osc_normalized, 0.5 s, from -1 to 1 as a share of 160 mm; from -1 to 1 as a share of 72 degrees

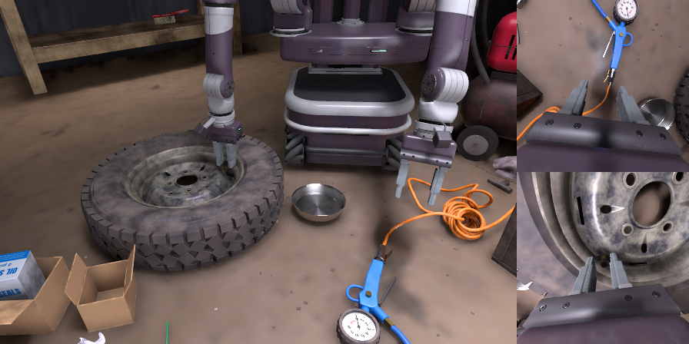R 376 -346 123, 1 -1 -100, -23 -97 0, 28. L 577 116 183, 29 -11 -95, -29 -96 2, 54. Camera 1204 -101 614, -84 -15 -53, -16 99 -4

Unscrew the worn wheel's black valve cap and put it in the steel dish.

[-0.003, -0.010, -0.004, 0.000, 0.000, 0.000, 1.00, 0.000, 0.000, 0.000, 0.000, 0.000, 0.000, -0.14]
